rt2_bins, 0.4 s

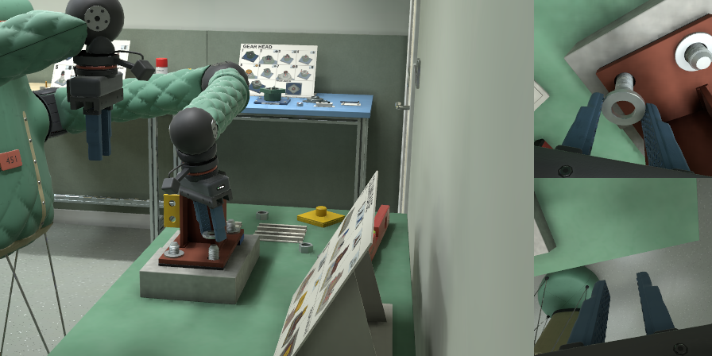R 659 -520 336, 0 0 -100, 14 -99 0, 28. L 748 -249 127, 12 18 -98, -83 55 0, 39. Camera 1267 -1611 602, -28 93 -24, 96 29 2

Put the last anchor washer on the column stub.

0 128 128 128 128 128 128 190 129 129 120 128 128 129 188
